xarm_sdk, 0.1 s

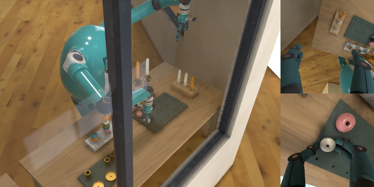R 433 -118 31, 0 0 -100, -31 95 0, 40, tips 0 -29 146, 12 28 147, -12 28 147. L 445 367 394, 0 0 -100, 0 -100 0, 126, tips 0 75 145, 12 -74 147, -12 -74 147. Base. Camera 963 -1331 1432, -32 67 -67, 90 44 1
right.set_servo_cartesian([433.5, -118.4, 31.1, 179.9, -0.1, -161.9])
right.set_gripper_position(267)
right.move_thumb(0.0, -28.8, 146.1)
right.move_index(11.5, 28.2, 146.8)
right.move_middle(-11.5, 27.8, 147.0)
left.set_servo_cartesian([445.0, 366.8, 394.0, 179.9, 0.1, 0.0])
left.set_gripper_position(850)
left.move_thumb(0.0, 75.1, 145.4)
left.move_index(11.5, -74.1, 146.5)
left.move_middle(-11.5, -74.1, 146.5)
base.move(0.0, 0.0, 0.0)

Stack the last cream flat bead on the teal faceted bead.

right.set_servo_cartesian([433.4, -118.4, 30.2, 179.9, -0.1, -161.9])
right.set_gripper_position(139)
right.move_thumb(0.0, -22.7, 144.9)
right.move_index(11.5, 23.8, 146.9)
right.move_middle(-11.5, 23.1, 147.0)
left.set_servo_cartesian([445.1, 366.8, 394.2, 179.9, 0.0, 0.0])
